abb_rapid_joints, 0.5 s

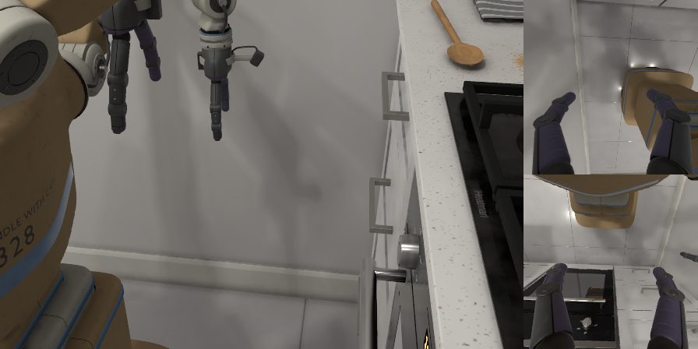R joints 164 -19 -111 51 69 115 -135, 279 54 905, 0 0 -100, 0 100 0, 126, tips 0 -74 146, 0 74 147. L joints 17 127 14 133 -68 36 -119, 306 406 688, 3 -4 -100, 8 -100 4, 108, tips 0 63 146, 0 -62 147. Torso joints 126. Camera 542 -623 1245, -13 83 -55, 99 15 0
T_ROB_R: MoveAbsJ [163.8,-18.8,-111.4,51.2,68.7,115.0,-135.3], vmax, fine, tool0;
T_ROB_R: g_MoveTo 126.1;
T_ROB_R: Set_thumb [0.0,-74.4,146.1];
T_ROB_R: Set_index [0.0,73.6,146.8];
T_ROB_L: MoveAbsJ [16.8,127.2,14.4,133.1,-68.1,35.7,-119.5], vmax, fine, tool0;
T_ROB_L: g_MoveTo 108.3;
T_ROB_L: Set_thumb [0.0,62.7,146.3];
T_ROB_L: Set_index [0.0,-62.2,146.9];
Set_torso [125.9];

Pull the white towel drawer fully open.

T_ROB_R: MoveAbsJ [163.8,-18.7,-111.3,51.2,68.7,115.0,-135.3], vmax, fine, tool0;
T_ROB_L: MoveAbsJ [10.4,121.2,14.9,129.3,-61.2,24.7,-103.4], vmax, fine, tool0;
T_ROB_L: g_MoveTo 77.9;
T_ROB_L: Set_thumb [0.0,50.0,146.4];
T_ROB_L: Set_index [0.0,-41.6,146.9];
